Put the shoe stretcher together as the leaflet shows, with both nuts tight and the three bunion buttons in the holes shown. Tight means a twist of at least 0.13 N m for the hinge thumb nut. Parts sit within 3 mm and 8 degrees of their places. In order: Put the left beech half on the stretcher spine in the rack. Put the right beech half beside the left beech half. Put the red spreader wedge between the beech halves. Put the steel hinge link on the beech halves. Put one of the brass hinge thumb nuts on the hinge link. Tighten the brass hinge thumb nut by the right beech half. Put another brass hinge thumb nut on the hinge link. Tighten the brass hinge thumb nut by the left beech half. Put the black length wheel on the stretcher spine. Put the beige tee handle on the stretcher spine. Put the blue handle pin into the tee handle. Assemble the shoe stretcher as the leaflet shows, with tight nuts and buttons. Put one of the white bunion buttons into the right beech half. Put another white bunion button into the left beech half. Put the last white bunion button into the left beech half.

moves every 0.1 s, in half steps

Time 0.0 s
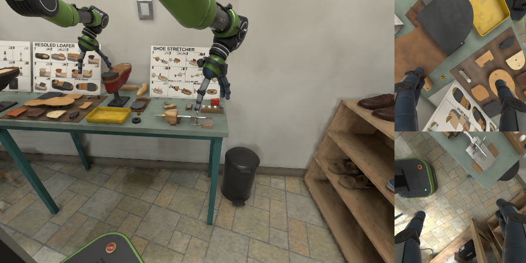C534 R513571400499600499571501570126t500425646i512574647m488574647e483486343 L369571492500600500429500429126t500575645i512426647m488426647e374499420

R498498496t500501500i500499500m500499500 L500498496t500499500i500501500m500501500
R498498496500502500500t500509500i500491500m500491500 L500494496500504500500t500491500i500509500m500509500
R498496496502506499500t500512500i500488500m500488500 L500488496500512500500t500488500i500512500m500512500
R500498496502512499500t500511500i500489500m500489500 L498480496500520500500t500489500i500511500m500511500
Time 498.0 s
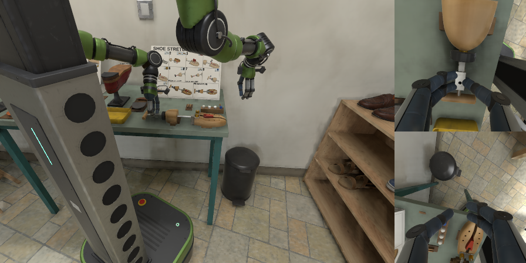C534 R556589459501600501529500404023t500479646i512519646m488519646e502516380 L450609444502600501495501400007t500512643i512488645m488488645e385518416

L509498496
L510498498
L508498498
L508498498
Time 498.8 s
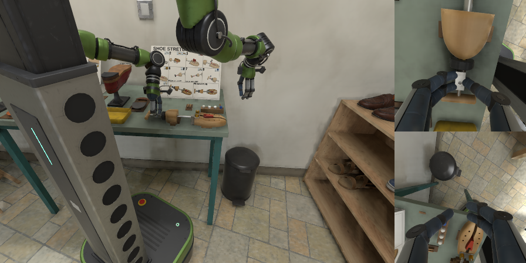C534 R556589459501600501529500404023t500479646i512519646m488519646e502516380 L453609444502600501495501400007t500512643i512488645m488488645e387518417

L499498498
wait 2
L499498498
L502498499
L502500499
L504500498
hold
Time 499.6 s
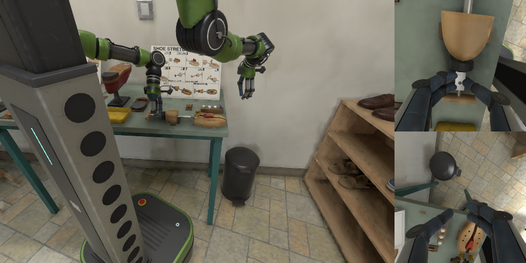C534 R556589459501600501529500404023t500479646i512519646m488519646e502516380 L453609444502600501495501400007t500512643i512488645m488488645e387518418

L502498499
L502498499
hold
hold
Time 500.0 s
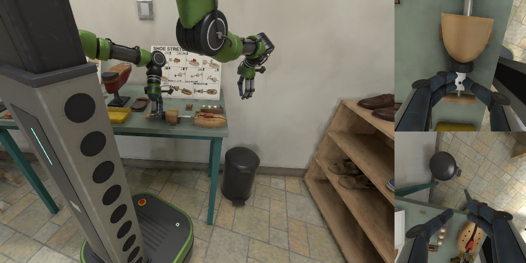C534 R556589459501600501529500404023t500479646i512519646m488519646e502516380 L454609444502600501495501400007t500512643i512488645m488488645e388518418

hold
L499500498t500491496i500508497m500510496
Lt500497499i500503499m500503499
Lt500501500i500499500m500499500
Lt500502500i500498500m500498500
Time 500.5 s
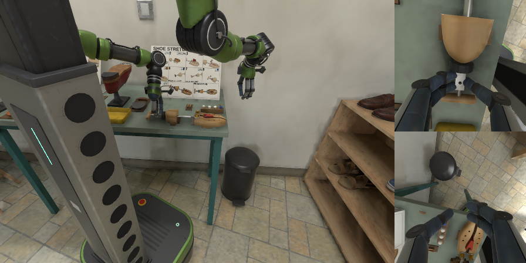C534 R556589459501600501529500404023t500479646i512519646m488519646e502516380 L454609444502600501495501400010t500514644i512487645m488487645e388518418

Lt500503500i500497500m500497500
Lt500504500i500496500m500496500
Lt500511501i500490501m500490501
Lm500490501
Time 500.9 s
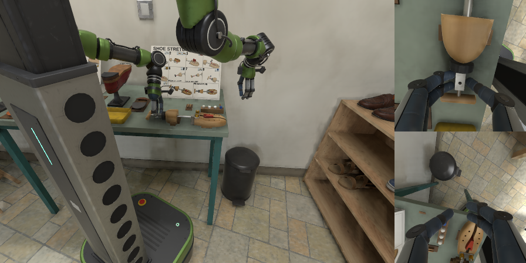C534 R556589459501600501529500404023t500479646i512519646m488519646e502516380 L454609444502600501495501400023t500520644i512481646m488481646e388518418

Lt500508501i500492501m500492501
Lt500504501
hold
Lm500498500
Lt500501500
L497496499
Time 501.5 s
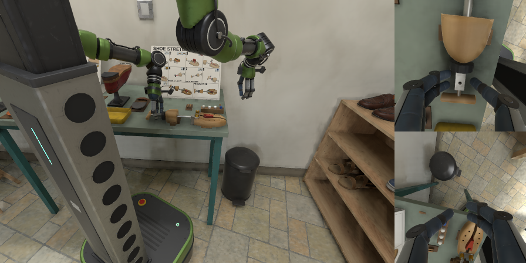C534 R556589459501600501529500404023t500479646i512519646m488519646e502516380 L454609444502600501495501400035t500527645i512475646m488474646e388518418

L497492499
L497484499
L495474498
L493466499
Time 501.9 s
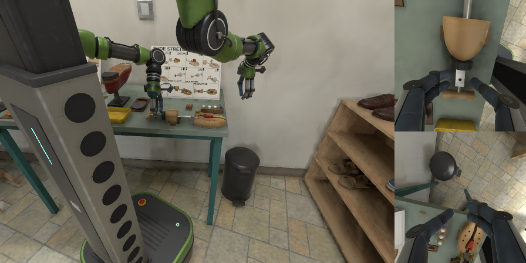C534 R556589459501600501529500404023t500479646i512519646m488519646e502516380 L453606444502600501495501400036t500527645i512475646m488474646e387518417

L490460502
L487458501
L485460500
L488472499
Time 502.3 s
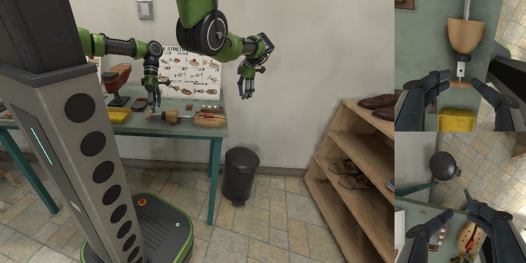C534 R556589459501600501529500404023t500479646i512519646m488519646e502516380 L451599444502600501495501400036t500527645i512475646m488474646e383518415

hold
hold
hold
R492500502t500498500i500502500m500503500 L485496496502500499500
R485502505500498500500 L470494492
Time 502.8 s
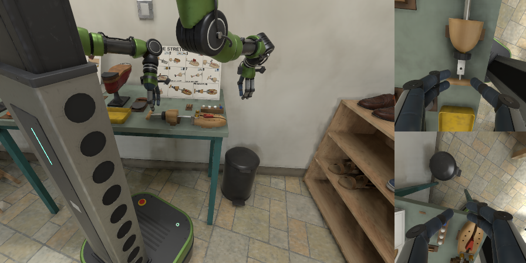C534 R556589459501600501529500404023t500479646i512519646m488519646e502516380 L451598444502600501495501400036t500527645i512475646m488474646e382518414

R474506510500496500500m500502500 L452490487504498500500
R467508513500494500500 L440486486506498499500
R460512514501492502500 L427484485509496500500
R457516516501492502500 L420484484509496500500
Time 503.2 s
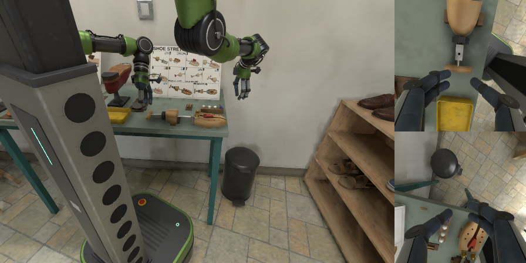C534 R551590461501600501532500405027t500477646i512521646m488521646e501516380 L441596442502600505496505400036t500527645i512475646m488474646e374516407

R456518514501492502500 L415486482509496500500
R457520516500492500500 L415490482510498502500
R458524515500494500500 L414492480508498503500
R460528514500494500500 L415492482508498503500
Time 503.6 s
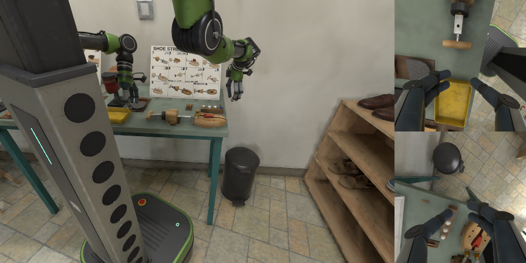C534 R543594464500600500537500407027t500477646i512521646m488521646e499516381 L426594440502600510498510401036t500527645i512475646m488474646e365511395

R465528514 L413494483507496501500
R464528512502496499500 L415496482509496500500
R467528511502496499500 L419496482
R469528510 L426496484507498501500
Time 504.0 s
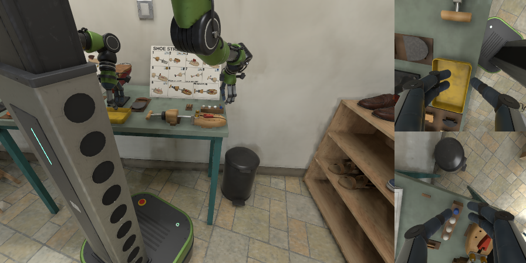C534 R536600467501600501539500408027t500477646i512521646m488521646e498516382 L410593437501599514500514401036t500527645i512475646m488474646e364505380

R477524508501496502500 L439496487
R483518506 L453498489505498502500
R490510502 L471498494
hold
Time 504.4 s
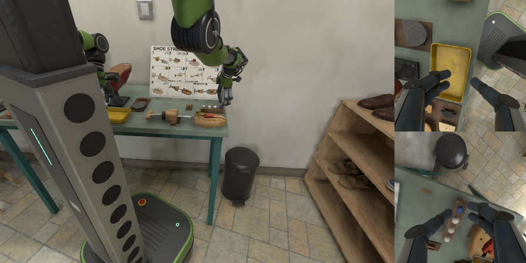C534 R533603468500600501541501409027t500477646i512521646m488521646e498516383 L401592435501599517501517401036t500527645i512475646m488474646e372501369

hold
hold
hold
hold
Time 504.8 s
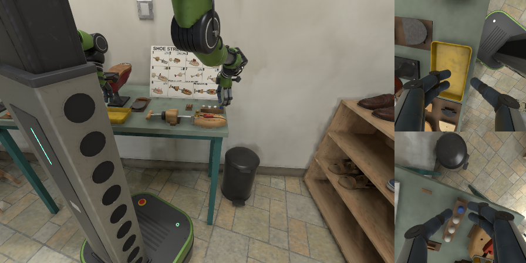C534 R533603468500600501541501409027t500477646i512521646m488521646e498516383 L401592435500599517501517401036t500527645i512475646m488474646e372501369

R499502498t500502499
R499506498t500505498i500497499m500497499
R497510499t500501500i500500501m500499500
R498512501t500503500i500498500m500498500
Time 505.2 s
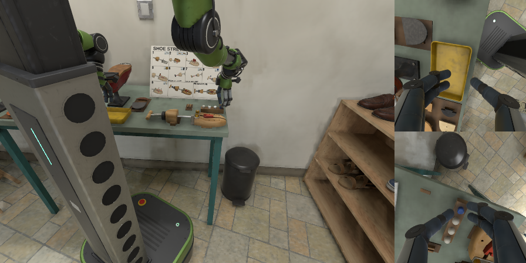C534 R533605468500600501540501409023t500480645i512520646m488520646e499516384 L401592435500599517501517401036t500527645i512475646m488474646e372501369

R498512501t500505499i500496499m500496499
R499510498t500501500i500497500m500498500 L499500498
R499510498t500501500m500499500
R499508498t500503500i500497500m500498500
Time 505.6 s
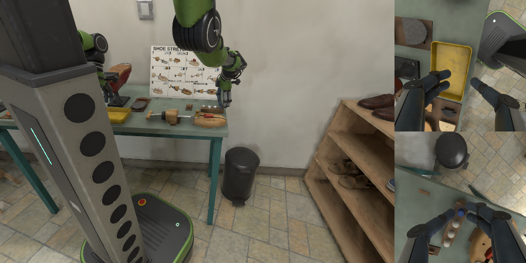C534 R533607468500600501541501409019t500482645i512517646m488518646e499515385 L401592435500599517501517401036t500527645i512475646m488474646e372501369

Rt500499500i500500501m500501500
R499504498t500503499i500497499m500497499
Rt500497501i500501500m500500501
Rt500498501i500501500
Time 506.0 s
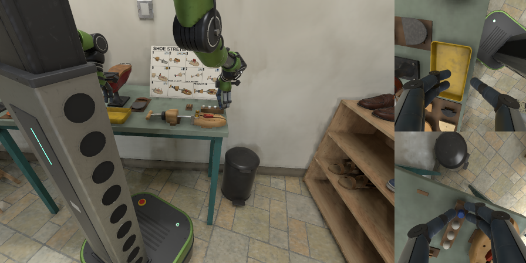C534 R533608468500600501541501409016t500483645i512516646m488517646e500515385 L401592435500599517501517401036t500527645i512475646m488474646e372501369

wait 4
R498498501
hold
hold
hold
R498498496t500504500i500496500m500495500
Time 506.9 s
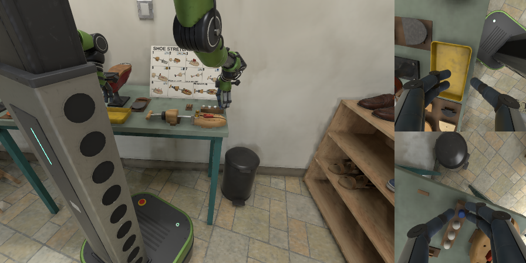C534 R533608469500600501541501409019t500482645i512517646m488517647e500515385 L401592435500599517501517401036t500527645i512475646m488474646e372501369

R500498496i500495500
Rt500505500m500494500
Rt500505500i500495500m500494500
Rt500505500i500495500m500494500
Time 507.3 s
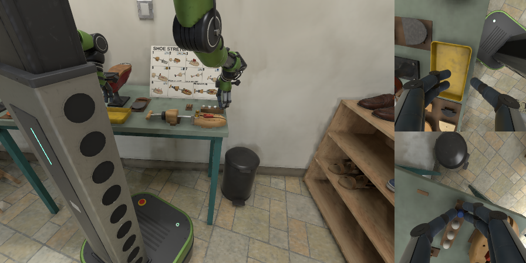C534 R533608468500600501541501409010t500486645i512512647m488512647e499515385 L401592435500599517501517401036t500527645i512475646m488474646e372501369

Rt500499500i500495500m500499499
Ri500495500
Ri500495500
Rt500504499i500499499m500496499
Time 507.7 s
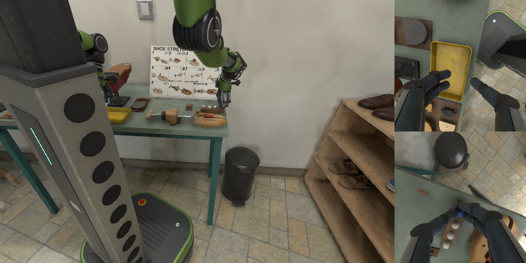C534 R533608468500600501541501409008t500485646i512507647m488512647e499515385 L401592435500599517501517401036t500527645i512475646m488474646e372501369

Rt500508498i500498499m500494499
Rt500511496i500497497m500492497
Rt500511495i500495497m500490496
Rt500512495i500494497m500486495
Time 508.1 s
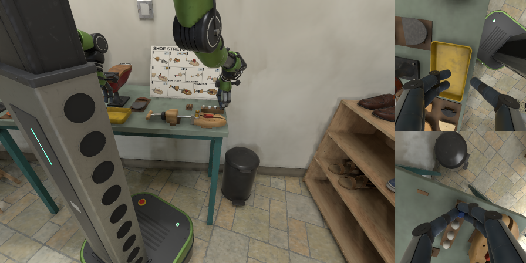C534 R533608468500600501541501409002t500489645i512504644m488513647e499515385 L401592435500599517501517401036t500527645i512475646m488474646e372501369

Ri500495498m500485494
hold
R499496498m500484494
R499494498
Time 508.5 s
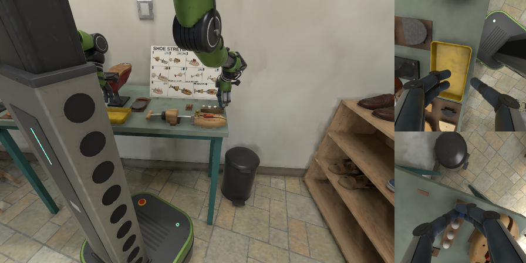C534 R533607468500600501541501409000t500490644i512500643m488513647e499515385 L401592435500599517501517401036t500527645i512475646m488474646e372501369

R500490500
R498486501
R498484501
R499482498
